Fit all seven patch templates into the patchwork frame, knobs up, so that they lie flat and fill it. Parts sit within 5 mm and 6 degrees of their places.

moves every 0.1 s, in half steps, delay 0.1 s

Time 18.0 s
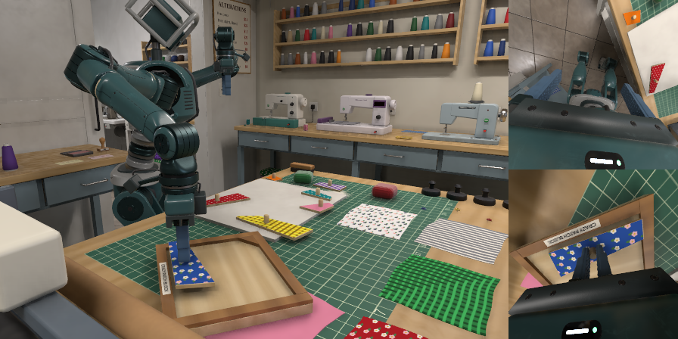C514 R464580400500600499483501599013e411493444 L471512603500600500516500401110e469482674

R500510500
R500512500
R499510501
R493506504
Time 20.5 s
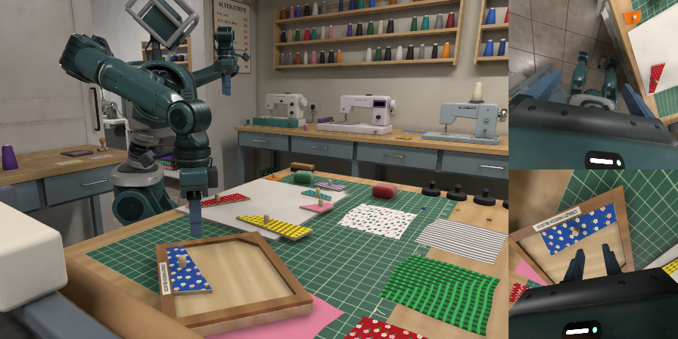C514 R471570412500600499481501598033e409487446 L471512603500600500516500401110e469482674

R571498603503494500500
R571502603501494499500
R572502605500494500500
R571500603500492500500
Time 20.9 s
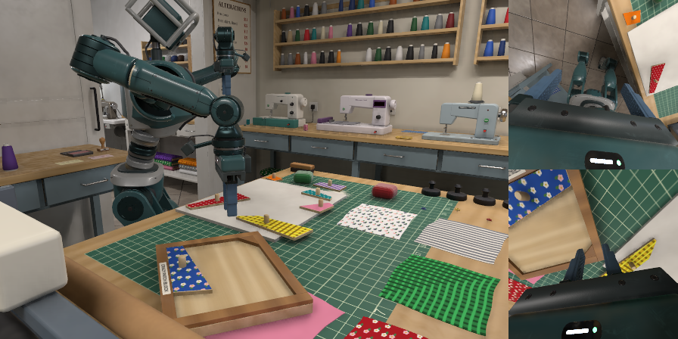C514 R486569435500600499476501597033e416488444 L471512603500600500516500401110e469482674

R571500603501492499500
R571500603501492499500
R569500602501492501500
R571500603501492501500
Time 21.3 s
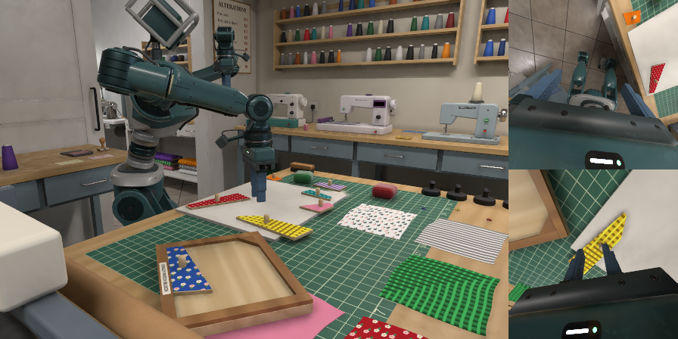C514 R502569458500600499471501596033e430496442 L471512603500600500516500401110e469482674

R571500603500492500500
R571500603501492499500
R569500602501492499500e599558535
R571500603500492500500e601550547
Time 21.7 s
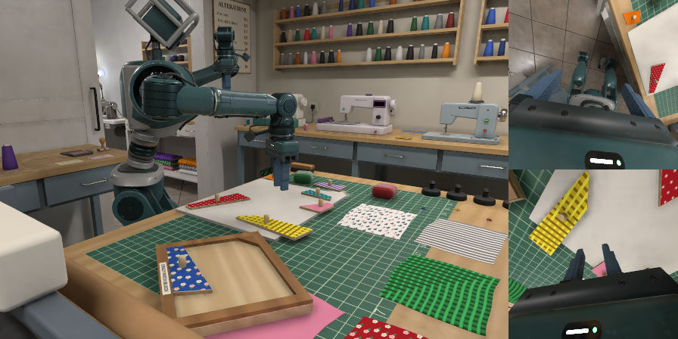C514 R517569480500600500465500594033e451510445 L471512603500600500516500401110e469482674

R572498605500492500500e604542560
R571500603500492500500
R572500602500492497500
R571500603500492497500
